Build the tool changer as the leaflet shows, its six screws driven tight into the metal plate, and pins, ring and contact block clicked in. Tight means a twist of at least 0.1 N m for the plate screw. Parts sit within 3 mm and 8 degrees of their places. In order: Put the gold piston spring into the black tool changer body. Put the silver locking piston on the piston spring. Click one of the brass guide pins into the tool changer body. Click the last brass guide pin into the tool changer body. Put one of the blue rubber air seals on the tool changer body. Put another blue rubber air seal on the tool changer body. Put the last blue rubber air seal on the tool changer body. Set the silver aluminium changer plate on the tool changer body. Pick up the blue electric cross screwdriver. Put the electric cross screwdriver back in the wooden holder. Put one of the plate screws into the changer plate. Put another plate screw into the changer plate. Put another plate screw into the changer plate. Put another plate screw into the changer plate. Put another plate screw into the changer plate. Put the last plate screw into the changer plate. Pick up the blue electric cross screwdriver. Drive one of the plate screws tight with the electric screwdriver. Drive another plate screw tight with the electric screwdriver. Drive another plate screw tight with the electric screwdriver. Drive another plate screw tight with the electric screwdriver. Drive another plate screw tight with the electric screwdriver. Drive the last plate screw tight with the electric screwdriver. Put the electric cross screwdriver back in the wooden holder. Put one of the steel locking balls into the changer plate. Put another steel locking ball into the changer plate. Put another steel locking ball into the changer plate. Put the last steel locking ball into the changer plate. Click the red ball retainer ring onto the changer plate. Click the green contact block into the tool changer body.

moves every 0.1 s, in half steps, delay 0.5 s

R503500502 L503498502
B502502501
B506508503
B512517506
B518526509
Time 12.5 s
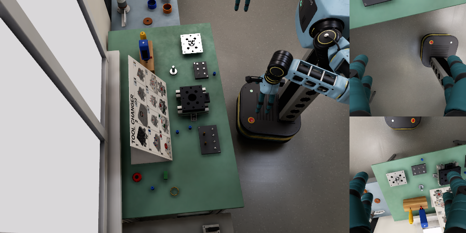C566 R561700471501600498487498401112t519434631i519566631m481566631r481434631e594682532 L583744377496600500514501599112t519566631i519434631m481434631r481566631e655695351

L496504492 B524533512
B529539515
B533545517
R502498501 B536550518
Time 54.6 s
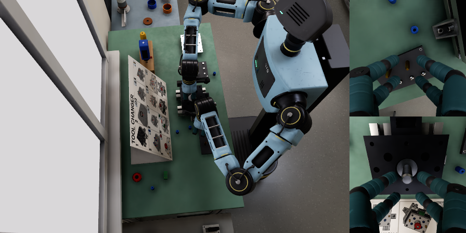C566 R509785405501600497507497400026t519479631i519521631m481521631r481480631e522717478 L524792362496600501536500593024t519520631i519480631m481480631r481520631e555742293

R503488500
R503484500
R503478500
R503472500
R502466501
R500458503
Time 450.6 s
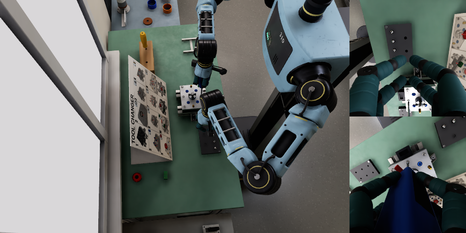C566 R524756407500600499462499407018t520483629i519518630m481517630r481483630e534708481 L530764355500600496400500502003t519510631i519490631m481491631r481510631e561700287

R500498500500500500500
hold
hold
R502496501
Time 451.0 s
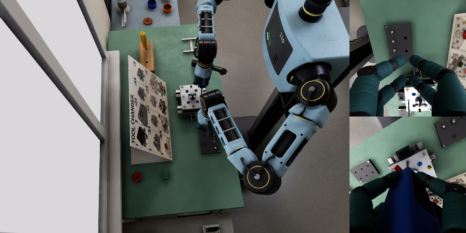C566 R524756407500600499462499407018t520483629i519518630m481517630r481483630e534708481 L530764355500600496400500502003t519510631i519490631m481491631r481510631e561700287

hold
R502496501500500500500
hold
hold
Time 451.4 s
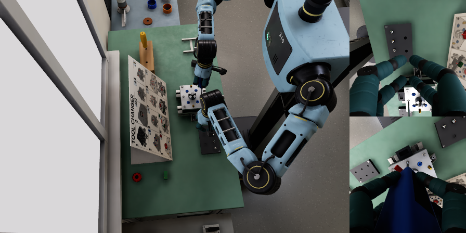C566 R524756407500600499463499407018t520483629i519518630m481517630r481483630e534708481 L530764355501600496400501502003t519510631i519490631m481491631r481510631e561700287

hold
hold
R502496501
hold
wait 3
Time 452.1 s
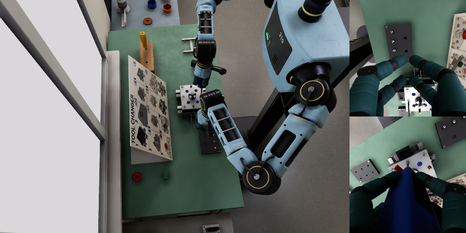C566 R524756407501600499463499407018t520483629i519518630m481517630r481483630e534708481 L530764355500600496400501502003t519510631i519490631m481491631r481510631e561700287

hold
hold
hold
hold
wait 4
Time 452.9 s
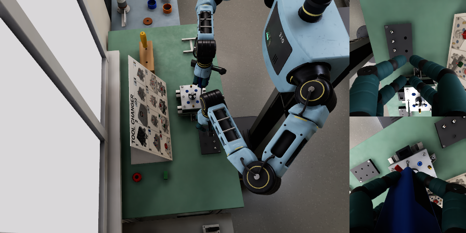C566 R524756407501600499463499407018t520483629i519518630m481517630r481483630e534708481 L530764355500600496400501502003t519510631i519490631m481491631r481510631e561700287

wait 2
R502494501
R503488502
R504478505
R503470510
R505472524499500502500
R504480535499502502500
R503490542499502502500
R500496543
R503498540500502503500
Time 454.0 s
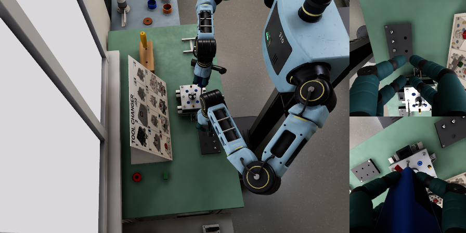C566 R524754407501600499463499407018t520483629i519518630m481517630r481483630e534707481 L530764355501600496400501502003t519510631i519490631m481491631r481510631e561700287

R502500537
R502502531
R499504524
R500504517
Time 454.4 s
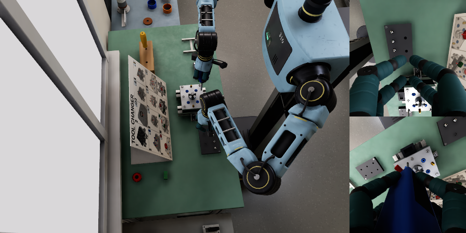C566 R524751413500600498462498408018t520483629i519518630m481517630r481483630e536705488 L530764355500600496400501502003t519510631i519490631m481491631r481510631e561700287

R502504511
R501502506
hold
hold
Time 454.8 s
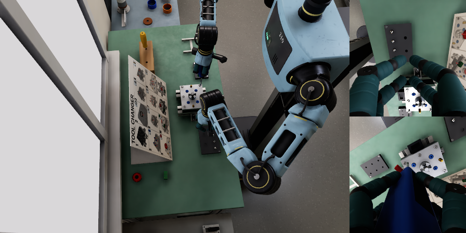C566 R524751419498600498461498408018t520483629i519518630m481517630r481483630e539704493 L530764355500600496400501502003t519510631i519490631m481491631r481510631e561700287

hold
hold
hold
hold
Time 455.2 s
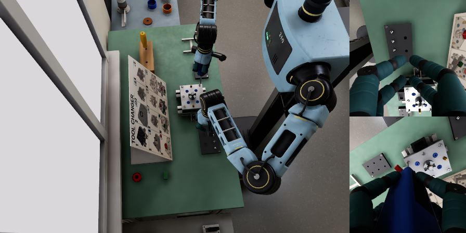C566 R524752421499600498461498408018t520483629i519518630m481517630r481483630e540704494 L530764355500600496400501502003t519510631i519490631m481491631r481510631e561700287

R504496498
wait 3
R502498501
hold
R499498502
hold
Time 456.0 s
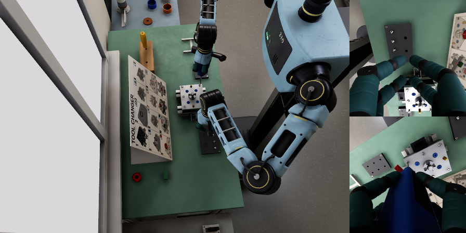C566 R524752421499600498461498408018t520483629i519518630m481517630r481483630e539704494 L530764355500600496400501502003t519510631i519490631m481491631r481510631e561700287

hold
R502496501
hold
hold
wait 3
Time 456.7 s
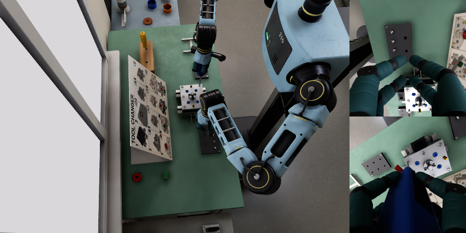C566 R523752421499600498461498408018t520483629i519518630m481517630r481483630e539704494 L530764355500600496400501502003t519510631i519490631m481491631r481510631e561700287

hold
hold
hold
R503496500
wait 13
R502500501
hold
R503502500
hold
R503502500
hold
R502500501
R502500501
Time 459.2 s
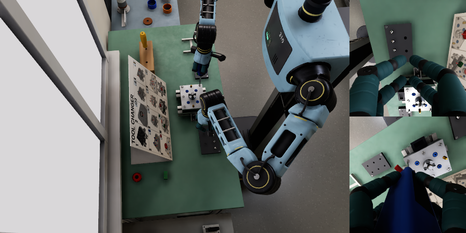C566 R523752421499600498461498408018t520483629i519518630m481517630r481483630e539704494 L530764355500600496400501502003t519510631i519490631m481491631r481510631e561700287

R502502501
hold
R504500501
R504500501
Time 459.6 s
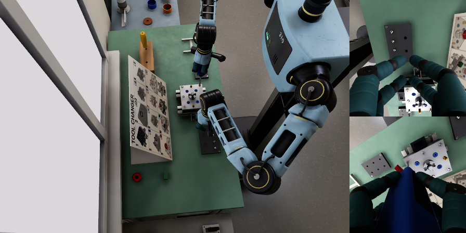C566 R523753421499600498461498408018t520483629i519518630m481517630r481483630e540704494 L530764355500600496400501502003t519510631i519490631m481491631r481510631e561700287

R504502501
hold
R503500500
R502502501
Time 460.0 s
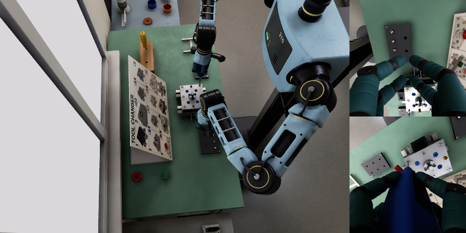C566 R523754421498600498461498408018t520483629i519518630m481517630r481483630e540704494 L530764355500600496400501502003t519510631i519490631m481491631r481510631e561700287

hold
R502500501
R503498500
hold
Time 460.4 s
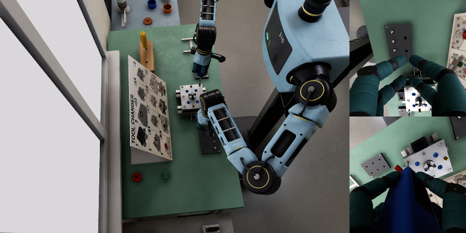C566 R523754421498600498461498408018t520483629i519518630m481517630r481483630e540704494 L530764355500600496400501502003t519510631i519490631m481491631r481510631e561700287

hold
hold
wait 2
R502498501
hold
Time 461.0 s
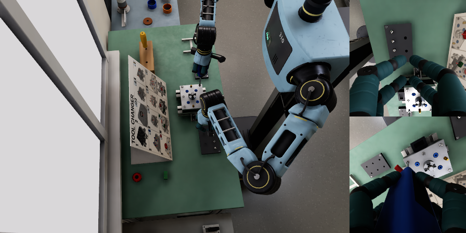C566 R523754421498600498461498408018t520483629i519518630m481517630r481483630e540704494 L530764355500600496400501502003t519510631i519490631m481491631r481510631e561700287

R502500501
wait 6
R502498501
hold
hold
R503500500
hold
hold
hold
hold
R503496500
R503494500
hold
R504492501
R504492501
hold
hold
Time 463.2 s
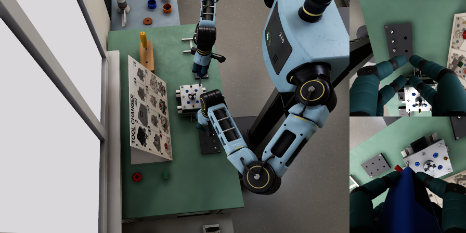C566 R523754421499600498461498408018t520483629i519518630m481517630r481483630e540705494 L530764355500600496400501502003t519510631i519490631m481491631r481510631e561700287

hold
hold
hold
hold
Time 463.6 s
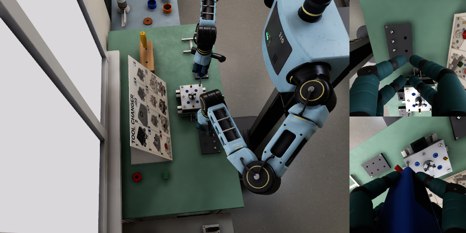C566 R524753421499600498461498408018t520483629i519518630m481517630r481483630e540704494 L530764355500600496400501502003t519510631i519490631m481491631r481510631e561700287

hold
hold
hold
hold
R502498501
hold
R500496503
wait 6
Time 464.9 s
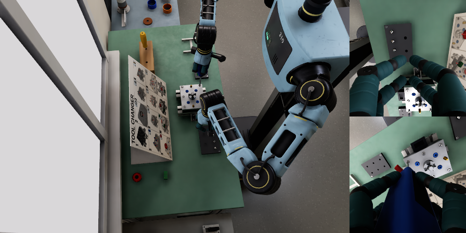C566 R523753421499600498461498408018t520483629i519518630m481517630r481483630e540704494 L530764355500600496400501502003t519510631i519490631m481491631r481510631e561700287

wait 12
R503496500
R507496498500500503500
hold
R506498499
hold
hold
hold
hold
hold
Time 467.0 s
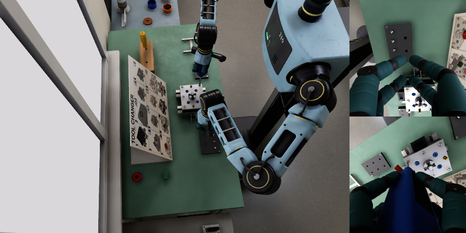C566 R524753421497600499461498408018t520483629i519518630m481517630r481483630e540704494 L530764355500600496400501502003t519510631i519490631m481491631r481510631e561700287

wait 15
R503500500
hold
R504502501
R503502502
hold
R502500501
R502500501
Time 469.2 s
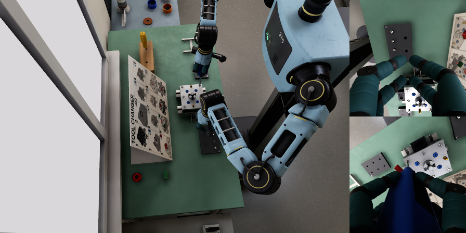C566 R524753421497600499461498408018t520483629i519518630m481517630r481483630e540704494 L530764355500600496400501502003t519510631i519490631m481491631r481510631e561700287

R503502500
hold
R503502500
R502498501
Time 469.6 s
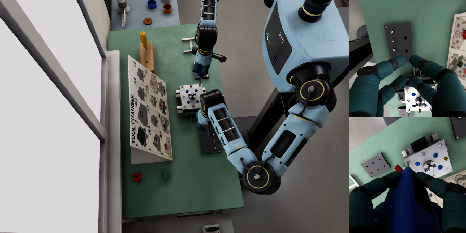C566 R524754421497600499461498408018t520483629i519518630m481517630r481483630e540705494 L530764355500600496400501502003t519510631i519490631m481491631r481510631e561700287

hold
hold
hold
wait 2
R503500500
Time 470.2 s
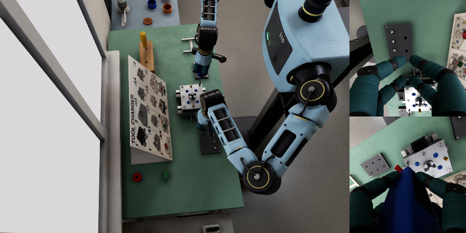C566 R524754421497600499461498408018t520484629i519518630m481517630r481483630e540705494 L530764355500600496400501502003t519510631i519490631m481491631r481510631e561700287

R503502500
R503504500
hold
R502504501
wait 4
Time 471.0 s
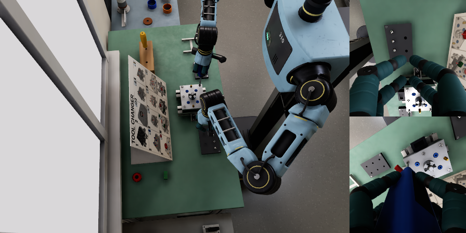C566 R524754421497600499461498408018t520483629i519518630m481517630r481483630e540705494 L530764355500600496400500502003t519510631i519490631m481491631r481510631e561700287

hold
R502504501
hold
hold
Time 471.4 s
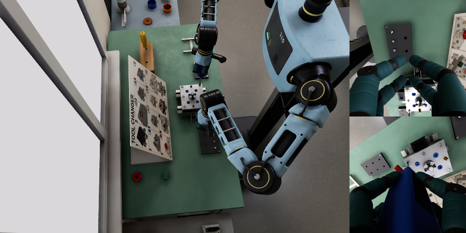C566 R524754421497600499461498408018t520483629i519518630m481517630r481483630e540705494 L530764355500600496400501502003t519510631i519490631m481491631r481510631e561700287

hold
hold
hold
R502504501
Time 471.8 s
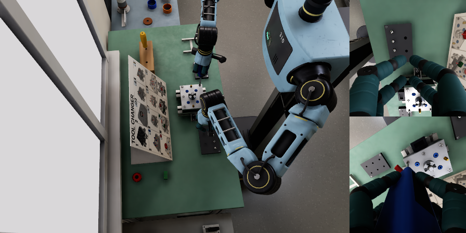C566 R524754421497600499461498408018t520483629i519518630m481517630r481483630e540705494 L530764355500600496400501502003t519510631i519490631m481491631r481510631e561700287

hold
hold
R502498501
hold
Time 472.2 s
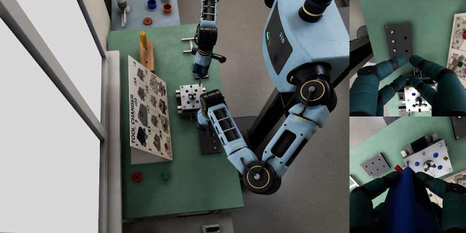C566 R524754421497600499461498408018t520483629i519518630m481517630r481483630e540705494 L530764355500600496400501502003t519510631i519490631m481491631r481510631e561700287

hold
hold
hold
R503498500
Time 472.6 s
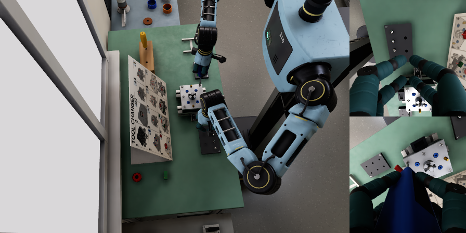C566 R524754421497600499461498408018t520483629i519518630m481517630r481483630e540705494 L530764355500600496400501502003t519510631i519490631m481491631r481510631e561700287

R503502500
R503506500
R502508501
R502510501
hold
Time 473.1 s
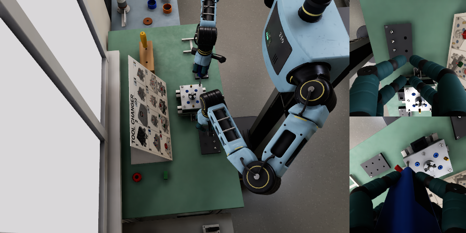C566 R524755421498600498461498408018t520483629i519518630m481517630r481483630e540705494 L530764355500600496400501502003t519510631i519490631m481491631r481510631e561700287

R502508501
R502506501
hold
hold
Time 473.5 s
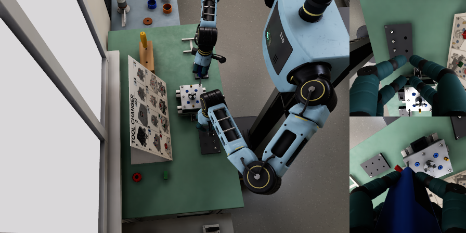C566 R524755421497600499461498408018t520484629i519518630m481516630r481483630e540705494 L530764355500600496400500502003t519510631i519490631m481491631r481510631e561700287

R503508502
hold
hold
R500506503
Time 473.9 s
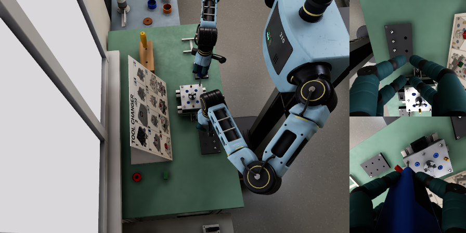C566 R524755421497600499461498408018t520484629i519518630m481516630r481483630e540705494 L530764355500600496400501502003t519510631i519490631m481491631r481510631e561700287

hold
R502506501
R502508501
hold
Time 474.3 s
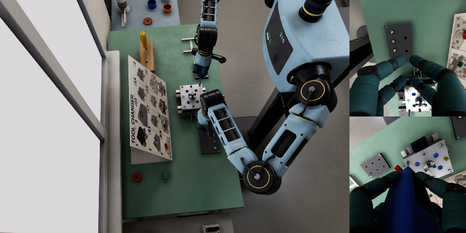C566 R524755421497600499461498408018t520484629i519518630m481516630r481483630e540705494 L530764355500600496400500502003t519510631i519490631m481491631r481510631e561700287

hold
hold
hold
hold
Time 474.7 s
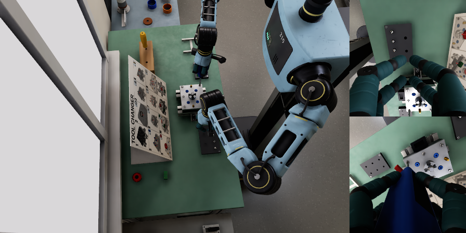C566 R524755421497600499462498408018t520484629i519518630m481516630r481483630e540705494 L530764355500600496400501502003t519510631i519490631m481491631r481510631e561700287

hold
R503508502
hold
hold
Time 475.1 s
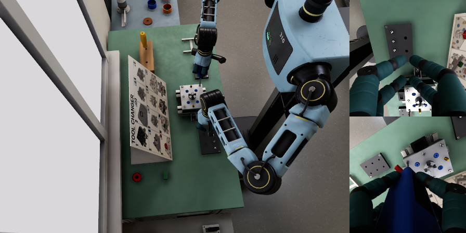C566 R524755421497600499462498408018t520484629i519518630m481516630r481483630e540705494 L530764355500600496400500502003t519510631i519490631m481491631r481510631e561700287

hold
hold
R500508503
hold
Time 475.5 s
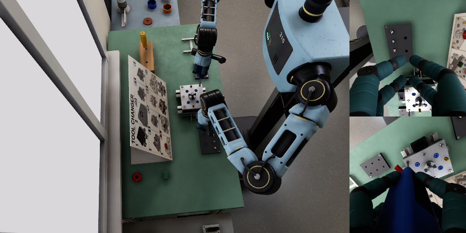C566 R524755421497600499462498408018t520484629i519518630m481517630r481483630e540705494 L530764355500600496400500502003t519510631i519490631m481491631r481510631e561700287

hold
hold
hold
hold
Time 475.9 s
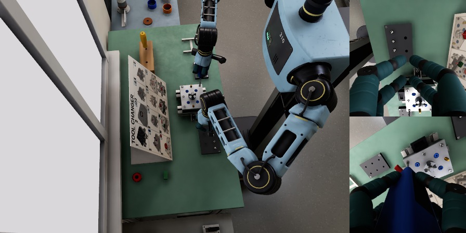C566 R524756421497600498462498408018t520484629i519518630m481516630r481483630e540705494 L530764355500600496400501502003t519510631i519490631m481491631r481510631e561700287

hold
R502508501
hold
hold
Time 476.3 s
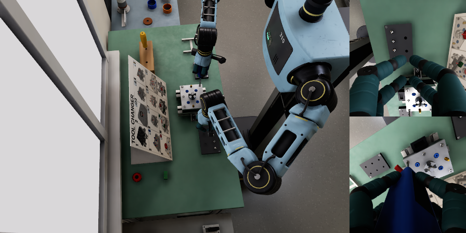C566 R524756421497600498462498408018t520484629i519518630m481516630r481483630e540705494 L530764355500600496400500502003t519510631i519490631m481491631r481510631e561700287

hold
hold
hold
hold
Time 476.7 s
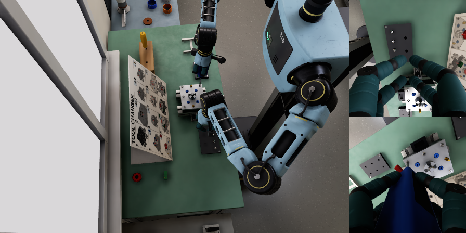C566 R524756421498600498462498408018t520484629i519518630m481516630r481483630e540705494 L530764355500600496400500502003t519510631i519490631m481491631r481510631e561700287

R503508502
hold
hold
R500510503
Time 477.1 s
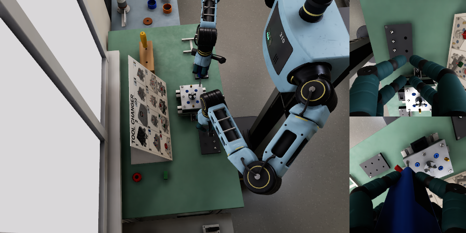C566 R524756421497600499462498408018t520484629i519518630m481517630r481483630e540705494 L530764355500600496400500502003t519510631i519490631m481491631r481510631e561700287

hold
hold
hold
hold
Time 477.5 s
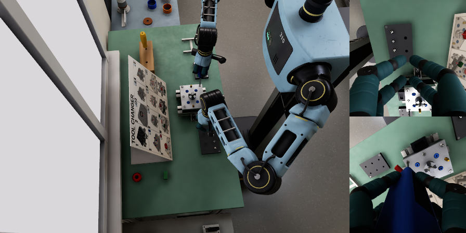C566 R524756421497600499462498408018t520484629i519518630m481517630r481483630e540705494 L530764355500600496400500502003t519510631i519490631m481491631r481510631e561700287

R502508501
hold
hold
hold
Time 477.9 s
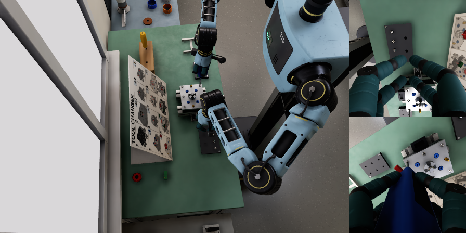C566 R524756421497600498462498408018t520484629i519518630m481516630r481483630e540705494 L530764355500600496400500502003t519510631i519490631m481491631r481510631e561700287

hold
hold
hold
hold
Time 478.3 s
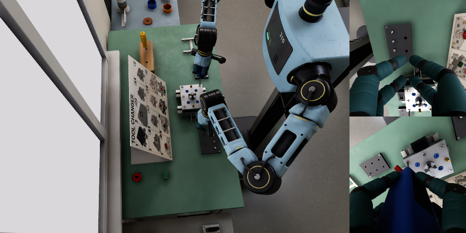C566 R524756421497600498462498408018t520484629i519518630m481516630r481483630e540705494 L530764355500600496400500502003t519510631i519490631m481491631r481510631e561700287

hold
hold
hold
hold
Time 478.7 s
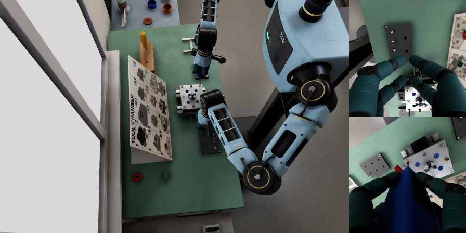C566 R524756421497600499462498407018t520484629i519518630m481516630r481483630e540705494 L530764355500600496400500502003t519510631i519490631m481491631r481510631e561700287

hold
hold
hold
hold
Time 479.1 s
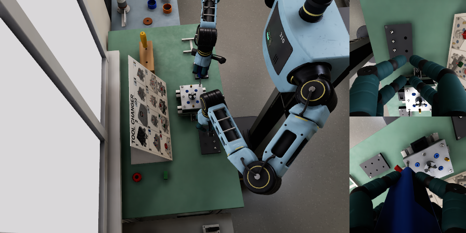C566 R524756421497600499462498407018t520483629i519518630m481517630r481483630e540705494 L530764355500600496400501502003t519510631i519490631m481491631r481510631e561700287

hold
hold
hold
hold
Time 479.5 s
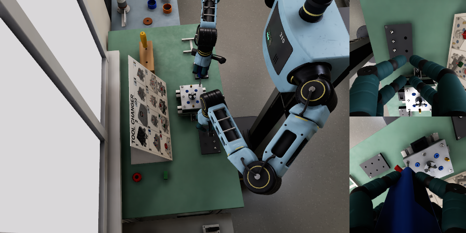C566 R524756421497600499462498408018t520483629i519518630m481517630r481483630e540705494 L530764355500600496400500502003t519510631i519490631m481491631r481510631e561700287

hold
R500508503
hold
R500506503
